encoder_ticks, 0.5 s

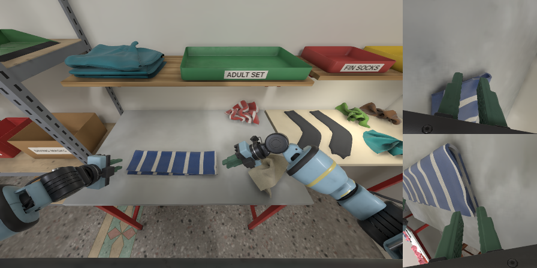R joints 67 39 -49 98 89 -66 -137, 502 -109 811, 2 72 -69, -11 -68 -72, 19. L joints 40 70 -37 122 26 -46 -37, 504 355 805, 71 -10 -69, 69 -7 72, 21. Torso joints 400. Base. Head 0 46. Camera 197 0 1305, 70 0 -72, 0 -100 0
2809,2497,1488,3158,3060,1300,489,19,2499,2850,1627,3436,2347,1520,1627,21,400,0,0,2048,2049,2569

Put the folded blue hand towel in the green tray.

2818,2508,1475,3232,2968,1304,759,27,2597,2858,1580,3408,2513,1506,1435,25,400,0,0,2048,2049,2569
